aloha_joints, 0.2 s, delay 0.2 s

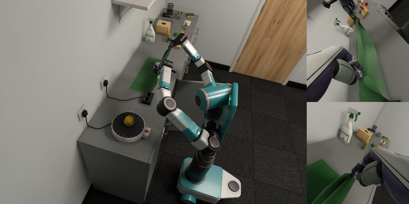R joints 93 74 -41 74 41 -97 60, 535 -676 1043, 27 -1 -96, 25 -96 8, 0, tips 14 45 121, 24 51 120, 6 54 123, -8 29 64, -17 31 57. L joints 125 -10 -84 67 93 -61 4, 534 -295 1044, 27 0 -96, -27 96 -8, 0, tips 15 -43 122, 22 -54 121, 4 -49 124, -12 -48 120, -27 -50 106. Torso joints 224. Camera 303 941 2086, 13 -66 -74, -95 -28 9
[2.173, -0.166, -1.458, 1.163, 1.617, -1.057, 0.067, 0.00, 0.015, -0.043, 0.122, 0.022, -0.054, 0.121, 0.004, -0.049, 0.124, -0.012, -0.048, 0.120, -0.027, -0.050, 0.106, 1.630, 1.291, -0.722, 1.297, 0.713, -1.685, 1.045, 0.00, 0.014, 0.045, 0.121, 0.024, 0.051, 0.120, 0.006, 0.054, 0.123, -0.008, 0.029, 0.064, -0.017, 0.031, 0.057, 0.224]

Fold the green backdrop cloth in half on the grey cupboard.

[2.174, -0.141, -1.484, 1.287, 1.629, -1.043, 0.174, 0.01, 0.023, -0.083, 0.093, 0.019, -0.029, 0.108, 0.006, -0.035, 0.115, -0.012, -0.048, 0.120, -0.027, -0.050, 0.106, 1.531, 1.413, -0.716, 1.417, 0.812, -1.691, 1.088, 0.00, 0.022, 0.084, 0.094, 0.017, 0.030, 0.109, 0.004, 0.032, 0.109, -0.008, 0.029, 0.063, -0.016, 0.031, 0.057, 0.224]
